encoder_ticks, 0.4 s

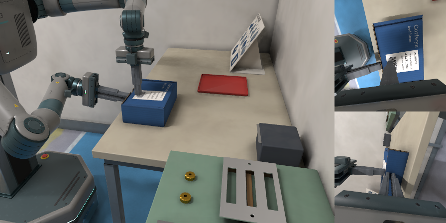R joints 52 22 -98 130 -32 -104 -3, 565 -23 837, 98 8 -18, -18 -1 -98, 8. L joints 96 12 -99 89 -85 83 -15, 614 -17 865, 1 0 -100, 100 -2 1, 0. Torso joints 611. Base. Camera 923 -908 1313, -19 85 -50, 98 21 -1
2642,2299,929,3526,1679,860,2010,8,3138,2189,927,3062,1079,2988,1874,0,611,0,0,2048

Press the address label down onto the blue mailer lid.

2627,2296,936,3539,1666,852,1991,9,3150,2189,937,3060,1096,3003,1870,2,611,0,0,2048
